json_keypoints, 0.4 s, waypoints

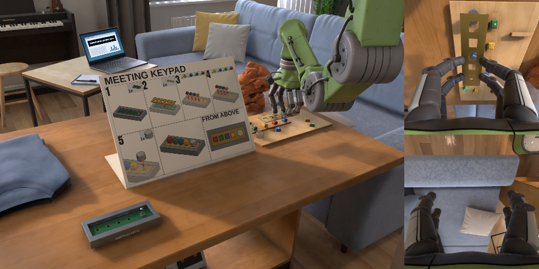R 387 -734 208, 0 0 -100, 0 100 0, 126, tips 18 -74 147, 18 74 147, -18 74 147, -18 -74 147. L 450 9 83, 1 0 -100, 100 -4 1, 25, tips 18 20 145, 18 -21 145, -18 -21 145, -18 23 146. Base. Camera -363 841 574, 75 -48 -46, -53 -85 1
{"right": {"points": [387.4, -734.7, 327.8, 387.2, -807.4, 207.5, 387.2, -661.3, 208.0], "thumb": [18.4, -73.8, 146.7], "index": [18.4, 73.6, 146.7], "middle": [-18.4, 73.6, 146.7], "ring": [-18.4, -73.6, 146.7]}, "left": {"points": [448.6, 9.6, 202.5, 472.8, 8.6, 82.9, 427.8, 10.2, 82.2], "thumb": [18.4, 20.2, 145.0], "index": [18.4, -20.8, 145.4], "middle": [-18.4, -21.4, 145.3], "ring": [-18.4, 22.5, 145.9]}, "base": [0.0, 0.0, 0.000]}

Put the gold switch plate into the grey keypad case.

{"right": {"points": [387.4, -734.1, 327.8, 387.3, -807.0, 207.7, 387.4, -660.9, 207.9]}, "left": {"points": [369.6, 149.9, 201.9, 385.4, 149.9, 82.0, 355.2, 150.8, 81.9], "thumb": [18.4, 12.8, 141.9], "index": [18.4, -6.4, 140.4], "middle": [-18.4, -7.0, 140.2], "ring": [-18.4, 6.1, 140.5]}, "base": [-0.1, 0.1, 0.000]}
